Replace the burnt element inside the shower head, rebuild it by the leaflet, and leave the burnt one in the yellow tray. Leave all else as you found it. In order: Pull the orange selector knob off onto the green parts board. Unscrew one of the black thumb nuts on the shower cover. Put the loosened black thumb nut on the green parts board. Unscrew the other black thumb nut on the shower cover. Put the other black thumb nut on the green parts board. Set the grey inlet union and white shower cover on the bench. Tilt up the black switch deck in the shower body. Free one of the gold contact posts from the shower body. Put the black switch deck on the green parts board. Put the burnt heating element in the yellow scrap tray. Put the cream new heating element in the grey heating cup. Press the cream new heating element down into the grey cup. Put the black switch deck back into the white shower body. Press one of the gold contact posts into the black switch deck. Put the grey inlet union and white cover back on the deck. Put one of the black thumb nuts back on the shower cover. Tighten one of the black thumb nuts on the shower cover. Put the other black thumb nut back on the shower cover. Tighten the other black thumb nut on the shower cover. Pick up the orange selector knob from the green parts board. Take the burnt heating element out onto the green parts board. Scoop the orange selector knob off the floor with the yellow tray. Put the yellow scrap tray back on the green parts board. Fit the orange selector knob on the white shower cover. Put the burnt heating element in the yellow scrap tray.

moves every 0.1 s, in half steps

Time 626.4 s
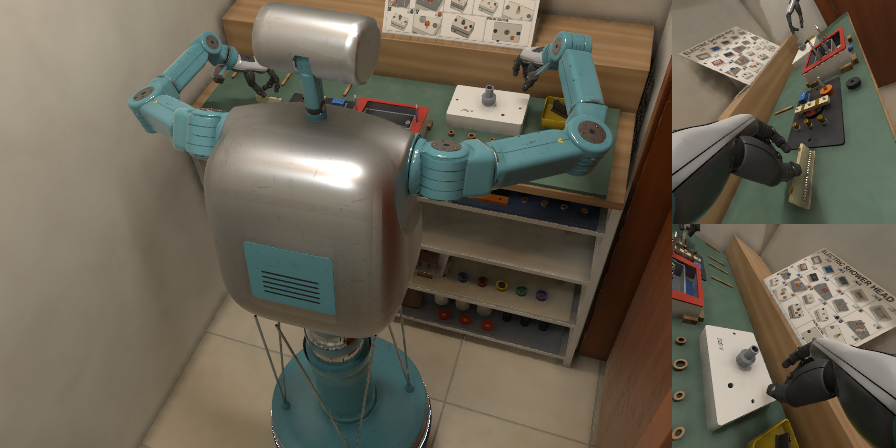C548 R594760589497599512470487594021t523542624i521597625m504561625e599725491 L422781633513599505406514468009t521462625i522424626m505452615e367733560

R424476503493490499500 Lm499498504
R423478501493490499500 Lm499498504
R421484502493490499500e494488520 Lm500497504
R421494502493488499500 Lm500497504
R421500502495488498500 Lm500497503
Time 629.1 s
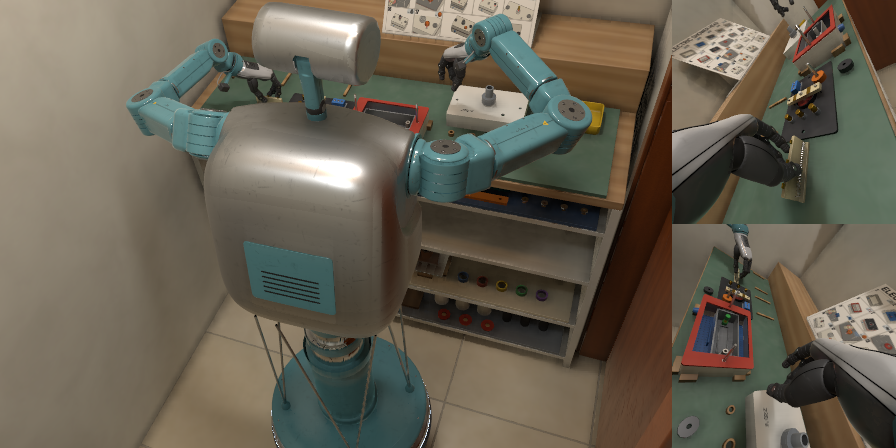C548 R551756589500600500451500587021t523542624i521597625m504561625e593723505 L421786633505599512405509469013t521462625i522424626m504444625e366734558

L500504500
hold
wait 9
L501502497
L502502495
L500502496
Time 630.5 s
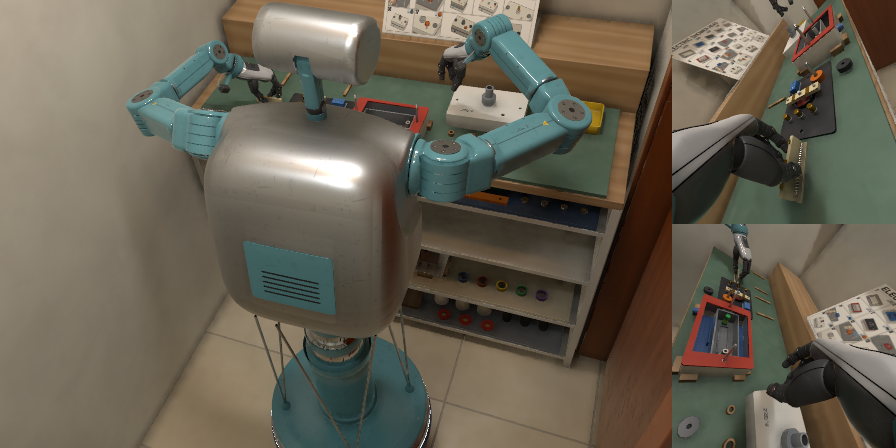C548 R551756589500600500451500587021t523542624i521597625m504561625e593723505 L422787633505599513405509469013t521462625i522424626m504444625e366734558

L500502496498500501500t501500499
hold
Lt500501500
Lt501500500
Lt500499500
Lt500499500
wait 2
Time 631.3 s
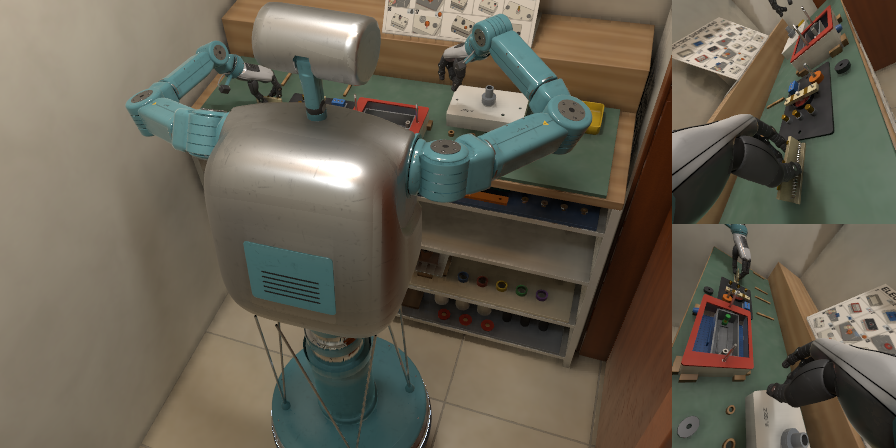C548 R551756589500600500451500587021t523542624i521597625m504561625e593723505 L422787632505599512405508469012t522461624i522424626m504444625e366734558

Lt497487495
hold
Lt496487495
Lt498488494
Lt497487493i499501499m500502499
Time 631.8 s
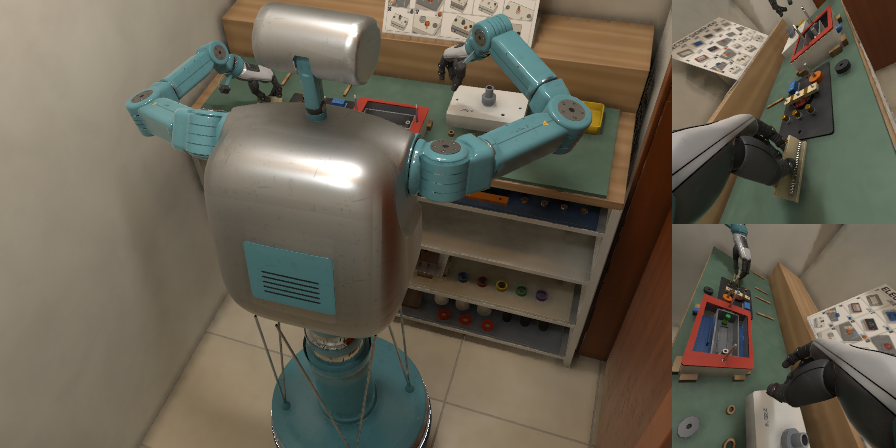C548 R551756589500600500451500587021t523542624i521597625m504561625e593723505 L422787632505599512405508469004t519451621i522423626m504442626e366734558

Lt496487493m500505498
Lt497487493m500507497
Li499503500m500507497
Lt498489494i500505500m500505498
hold
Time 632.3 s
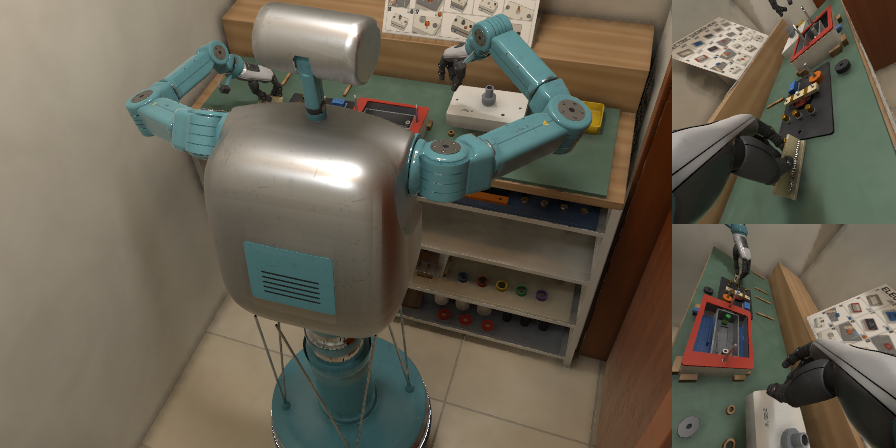C548 R551756589500600500451500587021t523542624i521597625m504561625e593723505 L422787632504599512405508469001t518448619i520422625m503441627e366734558

hold
hold
hold
hold
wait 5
L498488501
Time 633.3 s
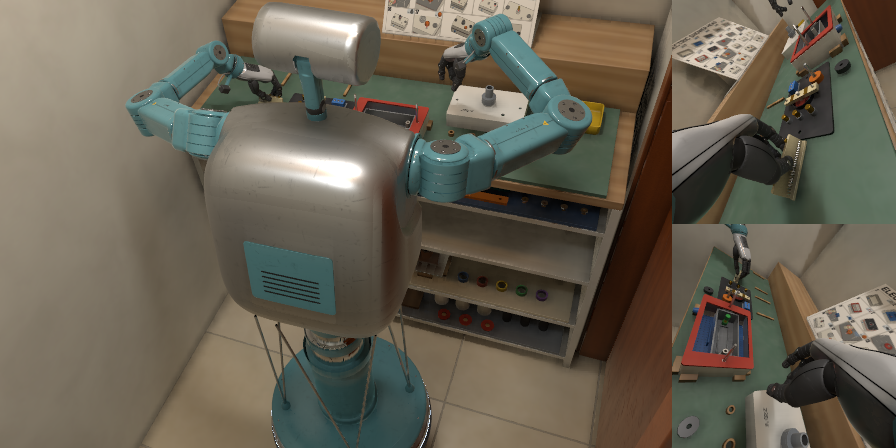C548 R551756589500600500451500587021t523542624i521597625m504561625e593723505 L422787632504599512405508469001t518448619i520423625m503440627e366734558

L500472500
L514458496504496498500
L527450492509490496500
L531446490511488495500
L530448488511488495500
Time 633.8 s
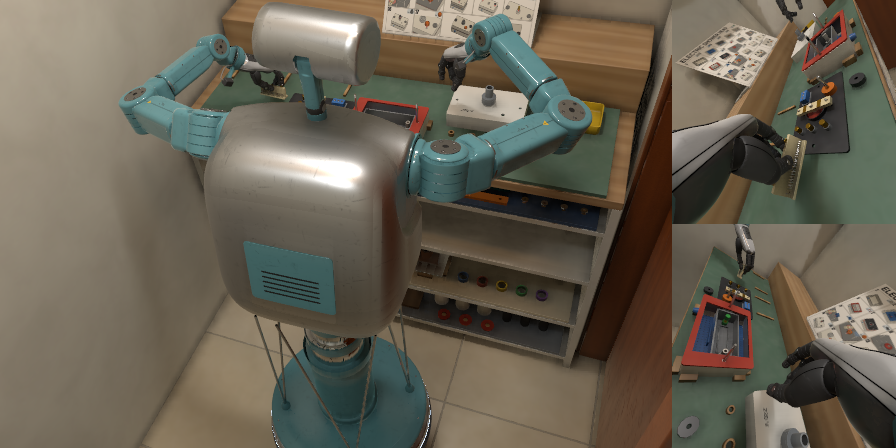C548 R551756589500600500451500587021t523542624i521597625m504561625e593723505 L426776631506598517407512464000t518447619i520424625m503440627e363730556

L539460484509492496500
L551474481507494497500
L557484480504496498500
L557486480504496498500e512498512
L559486479
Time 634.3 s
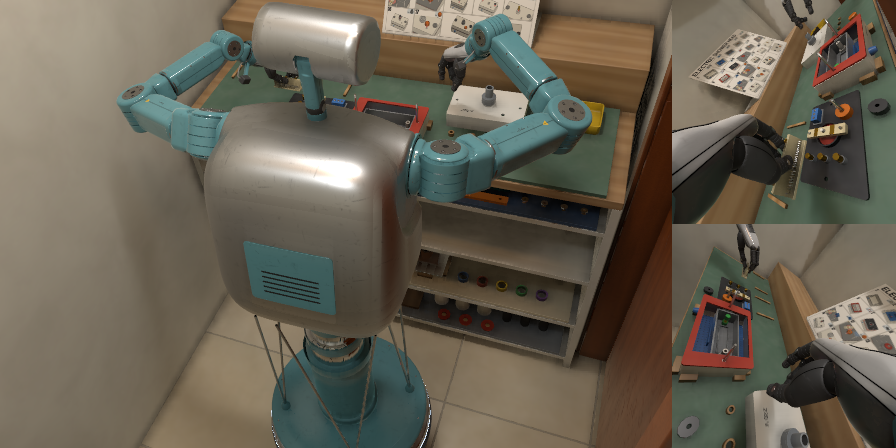C548 R551756589500600500451500587021t523542624i521597625m504561625e593723505 L438769627507597523410516459000t518447619i520424625m503440627e363729557

L559484479504498498500
L559486479504496498500
L557486480504496498500
L558486482504496498500
L558488482504498498500
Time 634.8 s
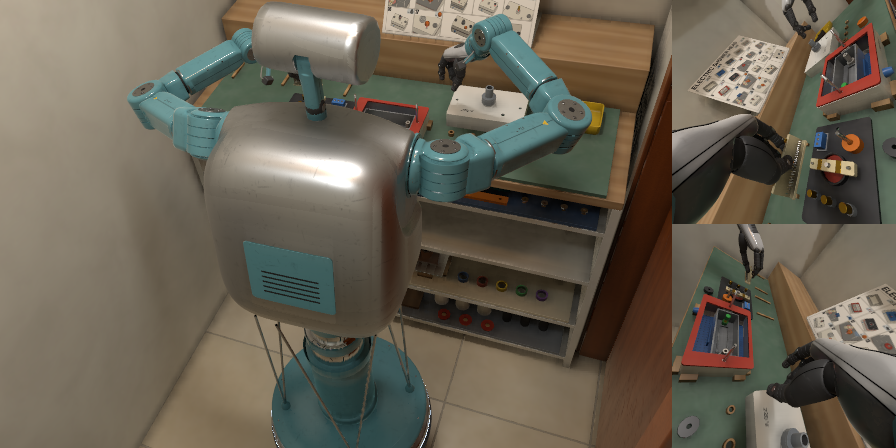C548 R551756589500600500451500587021t523542624i521597625m504561625e593723505 L453765622507596526412518457000t518447619i520424625m503440627e368731561

L559492479504498498500
L559496475
L558498473
L558498473
L559498475
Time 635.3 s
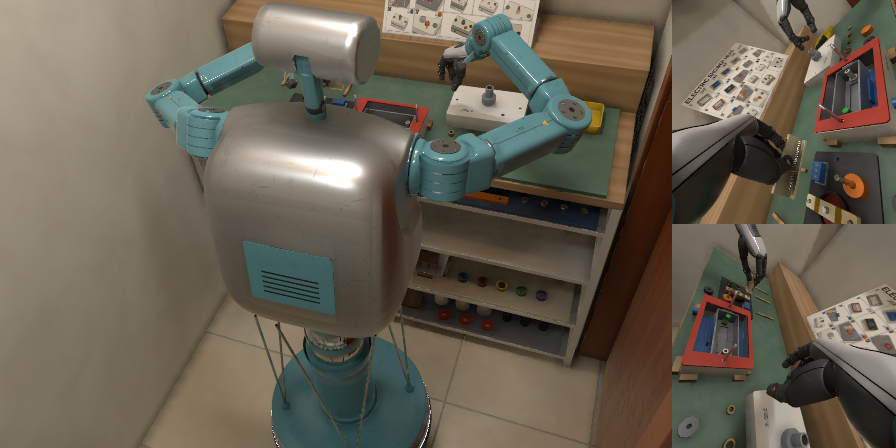C548 R551756589500600500451500587021t523542624i521597625m504561625e593723505 L469764616507596528412519456000t518447619i520424625m503440627e377735566

L560498476e543508522
L559498475
L557496471
L559498470
L558498473
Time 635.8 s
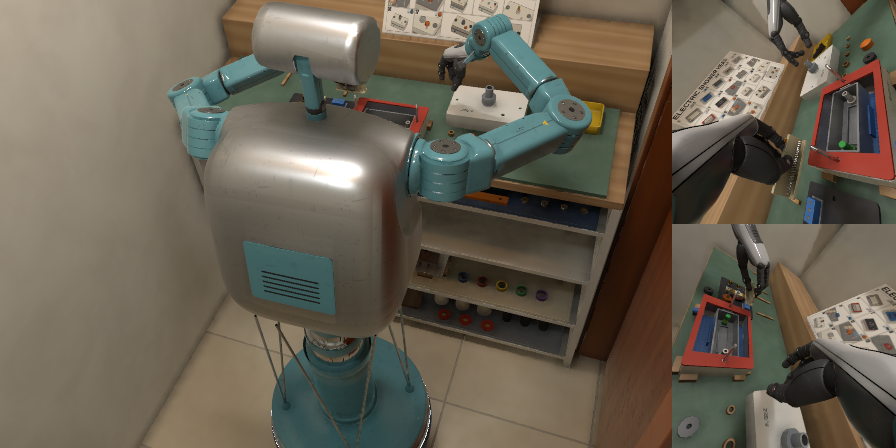C548 R551756589500600500451500587021t523542624i521597625m504561625e593723505 L484764609507596528412519456000t518447619i520424625m503440627e389738571

L558500473
L555500472
L550504465
L545508459
L541512452
